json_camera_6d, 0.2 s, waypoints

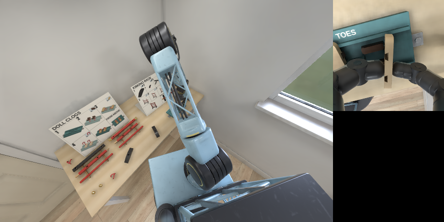R 136 -61 1110, 8 54 84, 83 -50 24, 6, tips 0 -16 157, 30 105 171, 0 13 160, -30 110 169. Base. Camera 905, 0 -59 -81
{"arm": {"position": [0.136, -0.061, 1.110], "rotation": [-0.545, -0.680, 0.490, 0.834, -0.496, 0.240], "gripper": 0.006, "thumb": [0.000, -0.016, 0.157], "index": [0.030, 0.105, 0.171], "middle": [0.000, 0.013, 0.160], "ring": [-0.030, 0.110, 0.169]}, "base": [0.000, 0.000, 0.000]}

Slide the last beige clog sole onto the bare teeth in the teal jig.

{"arm": {"position": [0.136, -0.062, 1.110], "rotation": [-0.545, -0.680, 0.490, 0.834, -0.496, 0.240], "gripper": 0.000, "thumb": [0.000, -0.014, 0.156], "index": [0.030, 0.100, 0.174], "middle": [0.000, 0.009, 0.158], "ring": [-0.030, 0.111, 0.169]}, "base": [0.000, 0.000, 0.000]}
